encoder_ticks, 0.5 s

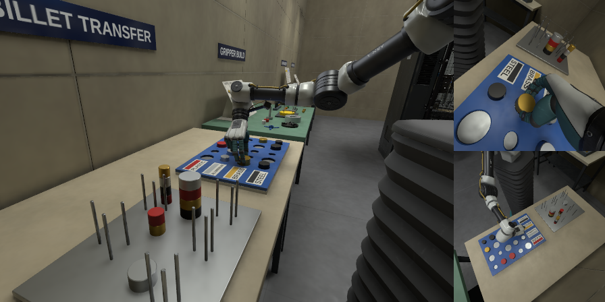R joints 20 50 61 84 -97 -81, 363 -500 35, -18 8 -98, 43 90 0, 38, tips 15 20 124, 24 73 126, 6 72 125, -10 43 56, -22 41 51. Torso joints 457. Base. Camera 463 276 339, -5 -94 -34, -100 4 3
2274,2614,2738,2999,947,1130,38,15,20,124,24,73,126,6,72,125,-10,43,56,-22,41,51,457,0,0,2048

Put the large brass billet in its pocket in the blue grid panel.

2280,2605,2720,2987,949,1116,23,18,53,113,22,55,121,6,57,119,-10,42,56,-21,41,52,457,0,0,2048
